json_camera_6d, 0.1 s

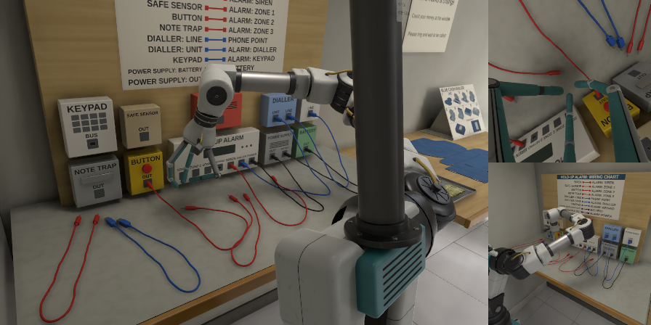R -170 60 922, -36 79 50, -83 -52 22, 24, tips 0 -19 167, 16 9 199, -15 9 199. Base. Camera 495, 5 -92 -39
{"arm": {"position": [-0.170, 0.060, 0.922], "rotation": [-0.434, 0.332, -0.838, -0.827, -0.516, 0.224], "gripper": 0.024, "thumb": [0.000, -0.019, 0.167], "index": [0.016, 0.009, 0.199], "middle": [-0.015, 0.009, 0.199]}, "base": [0.000, 0.000, 0.000]}

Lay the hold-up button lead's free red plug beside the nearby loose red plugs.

{"arm": {"position": [-0.146, 0.063, 0.919], "rotation": [-0.246, 0.368, -0.897, -0.894, -0.444, 0.063], "gripper": 0.023, "thumb": [0.000, -0.019, 0.167], "index": [0.016, 0.009, 0.199], "middle": [-0.015, 0.009, 0.199]}, "base": [0.000, 0.000, 0.000]}
